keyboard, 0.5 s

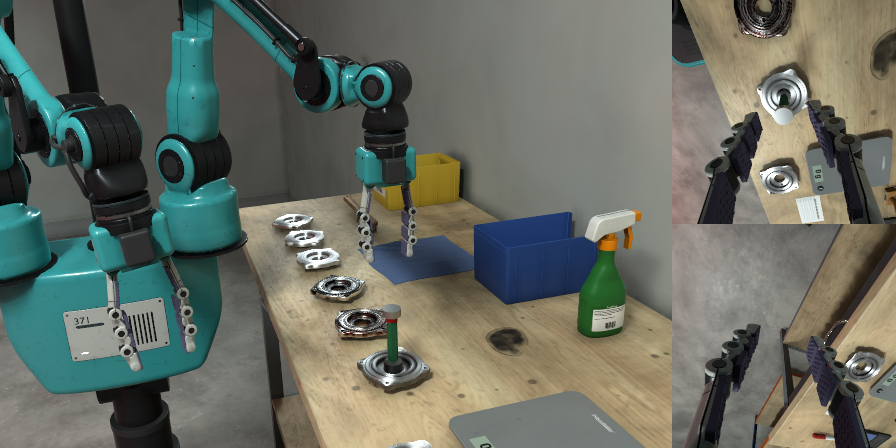R -235 376 685, 12 99 -6, 89 -8 45, 52. L 64 365 951, 0 100 0, 96 0 26, 52. Camera 581, -2 32 95, 100 5 0

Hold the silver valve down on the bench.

R> d57 f25 w58 k7 q17 l10 x1 L> f9 s11
